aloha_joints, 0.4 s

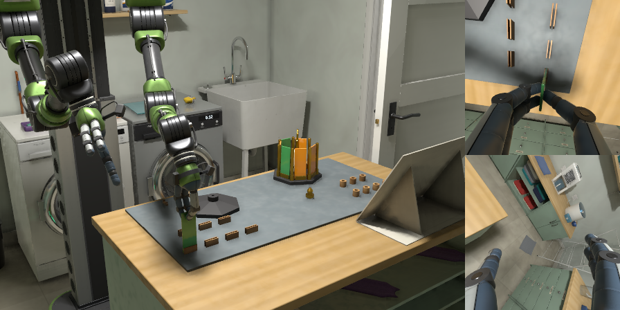R joints 2 50 74 15 -107 23, 845 -225 1213, 80 -4 -59, 53 -42 74, 126, tips 0 -75 146, 12 74 147, -12 74 147. L joints -18 41 58 -12 -66 -160, 722 27 978, -9 0 -100, 100 1 -9, 0, tips 0 7 145, 12 -8 146, -12 -8 146. Torso joints 707. Base. Camera 1840 -537 1573, -80 51 -32, 54 84 -2
[-0.320, 0.718, 1.015, -0.204, -1.159, -2.788, 0.00, 0.000, 0.007, 0.145, 0.012, -0.008, 0.146, -0.012, -0.008, 0.146, 0.039, 0.881, 1.286, 0.263, -1.874, 0.402, 1.00, 0.000, -0.075, 0.146, 0.012, 0.074, 0.147, -0.012, 0.074, 0.147, 0.707, 0.000, 0.000, 0.000]

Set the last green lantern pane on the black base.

[-0.321, 0.728, 1.082, -0.199, -1.234, -2.803, 0.00, 0.000, -0.012, 0.135, 0.012, 0.007, 0.139, -0.012, 0.009, 0.139, 0.039, 0.881, 1.287, 0.262, -1.874, 0.402, 1.00, 0.000, -0.075, 0.146, 0.012, 0.074, 0.147, -0.012, 0.074, 0.147, 0.707, 0.000, 0.000, 0.000]
